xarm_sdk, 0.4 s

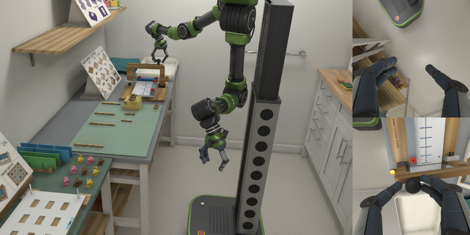R 530 -654 221, 10 2 -100, 99 4 10, 38, tips 0 -28 145, 12 27 147, -12 27 146. L 139 489 166, 0 -6 -100, -78 62 -4, 59, tips 0 39 145, 12 -37 147, -12 -38 146. Base. Camera 202 1615 949, 8 -89 -46, -99 -10 3
right.set_servo_cartesian([530.1, -653.6, 220.9, 174.4, -0.8, 92.6])
right.set_gripper_position(255)
right.move_thumb(0.0, -27.7, 145.1)
right.move_index(11.5, 27.2, 146.5)
right.move_middle(-11.5, 27.1, 146.5)
left.set_servo_cartesian([139.4, 488.7, 166.0, -178.0, -2.7, -128.3])
left.set_gripper_position(401)
left.move_thumb(0.0, 38.9, 145.3)
left.move_index(11.5, -37.5, 146.6)
left.move_middle(-11.5, -37.8, 146.2)
base.move(0.0, 0.0, 0.0)

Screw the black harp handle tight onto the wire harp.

right.set_servo_cartesian([533.9, -655.8, 226.2, 174.0, 0.2, 128.9])
right.set_gripper_position(256)
right.move_thumb(0.0, -27.2, 145.0)
right.move_index(11.5, 27.7, 146.5)
right.move_middle(-11.5, 27.3, 146.4)
left.set_servo_cartesian([139.5, 488.5, 166.0, -178.0, -2.7, -128.3])
left.move_thumb(0.0, 39.1, 145.3)
left.move_index(11.5, -37.8, 146.7)
left.move_middle(-11.5, -37.4, 146.4)
base.move(0.0, -0.1, 0.0)
